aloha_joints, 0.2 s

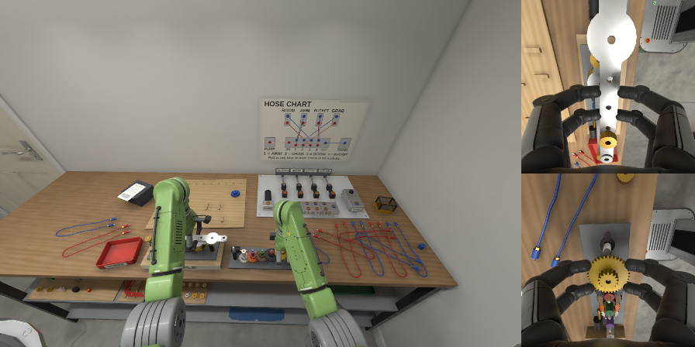R joints -17 -6 51 67 124 143 -39, 486 -70 64, 1 1 -100, -100 -1 -1, 42, tips 18 -29 131, 18 29 130, -18 29 130, -18 -28 130. L joints 10 -15 76 57 108 161 99, 484 272 148, 0 0 -100, -100 -1 0, 18, tips 19 18 129, 18 -16 130, -18 -16 130, -18 18 130. Torso joints 777. Base. Camera 120 4 775, 77 3 -63, 3 -100 0
[0.180, -0.265, 1.331, 0.987, 1.888, 2.813, 1.721, 0.14, 0.019, 0.018, 0.129, 0.018, -0.016, 0.130, -0.018, -0.016, 0.130, -0.018, 0.018, 0.130, -0.303, -0.113, 0.882, 1.171, 2.161, 2.503, -0.689, 0.33, 0.018, -0.029, 0.131, 0.018, 0.029, 0.130, -0.018, 0.029, 0.130, -0.018, -0.028, 0.130, 0.777, 0.000, 0.000, 0.000]

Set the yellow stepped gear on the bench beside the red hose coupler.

[0.180, -0.267, 1.333, 0.986, 1.887, 2.814, 1.720, 0.02, 0.019, 0.005, 0.122, 0.018, 0.005, 0.118, -0.018, 0.004, 0.118, -0.018, -0.004, 0.117, -0.297, -0.131, 1.028, 1.103, 2.048, 2.642, -0.790, 0.21, 0.018, -0.020, 0.127, 0.018, 0.016, 0.125, -0.018, 0.015, 0.125, -0.018, -0.015, 0.125, 0.777, 0.000, 0.000, 0.000]
